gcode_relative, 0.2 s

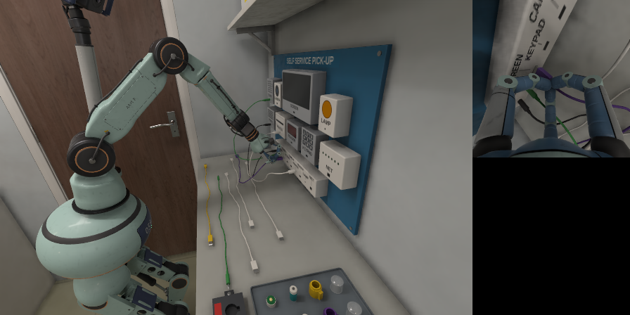R 607 170 107, 61 -5 -79, -79 3 -61, 1, tips 0 -9 130, 8 3 133, -9 3 133. Base. Camera 319 -678 539, 12 90 -42, 98 -17 -9

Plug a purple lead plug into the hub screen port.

G91 G1 X1.0 Y-0.3 Z-0.1 A0.8 B-1.2 C0.0 S0.0
M100 (index) -1.0 -0.5 -1.0
M100 (middle) 1.0 -0.5 -1.0
